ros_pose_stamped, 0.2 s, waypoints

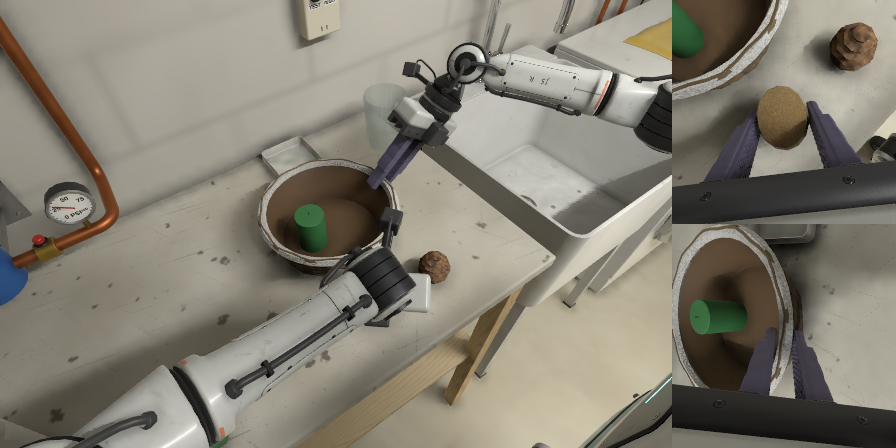R 641 -73 78, 14 57 -81, 0 -82 -58, 19. L 451 71 45, 35 -29 -89, -63 -78 0, 55. Camera 189 283 632, 57 -31 -76, -54 -84 -6
right_pose: {position: {x: 0.6410, y: -0.0729, z: 0.0783}, orientation: {x: -0.951, y: 0.020, z: -0.067, w: 0.301}}
right_gripper: {position: 0.0193}
left_pose: {position: {x: 0.4506, y: 0.0706, z: 0.0453}, orientation: {x: 0.917, y: -0.324, z: 0.218, w: 0.080}}
left_gripper: {position: 0.0550}

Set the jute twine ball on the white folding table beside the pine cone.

right_pose: {position: {x: 0.6410, y: -0.0729, z: 0.0787}, orientation: {x: -0.951, y: 0.021, z: -0.067, w: 0.301}}
right_gripper: {position: 0.0173}
left_pose: {position: {x: 0.4500, y: 0.0707, z: 0.0423}, orientation: {x: 0.917, y: -0.324, z: 0.219, w: 0.080}}
left_gripper: {position: 0.0505}
